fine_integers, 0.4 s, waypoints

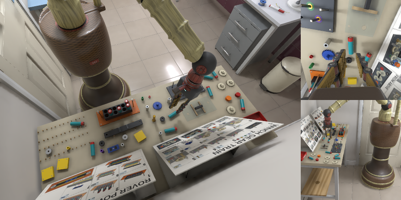R 767 197 87, 0 -24 -97, 100 1 0, 27. Base. Camera 963 -107 774, -38 28 -88, 57 82 2
76710,19652,8727,20836,20986,-2571,2716,0,0,0

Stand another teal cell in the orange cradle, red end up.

76682,19592,2566,20854,20970,-2559,2715,2,1,-1
